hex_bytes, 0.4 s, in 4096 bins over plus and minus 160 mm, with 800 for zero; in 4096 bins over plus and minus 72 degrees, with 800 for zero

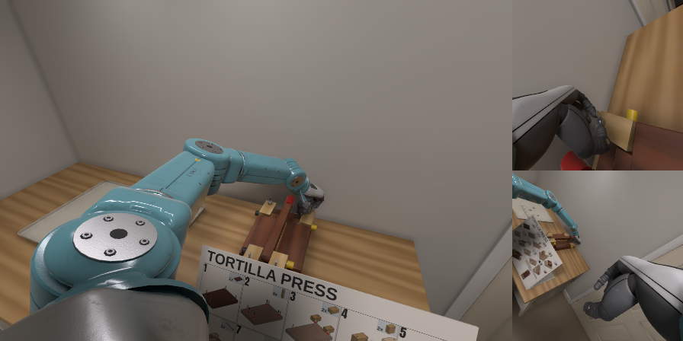R 426 28 -75, 0 100 0, 0 0 100, 17, tips 15 24 124, 15 69 125, 7 44 74. L 179 551 637, -7 99 11, -84 0 -54, 10, tips 18 -29 106, 17 -65 108, 7 -43 74. Base. Head 60 31. Camera 612, 0 52 86, 100 0 0

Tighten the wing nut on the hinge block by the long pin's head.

800800800800800800D198008008008008008008008008007F87EA7F58527709B2E53800800800800800800800800800800800800800800
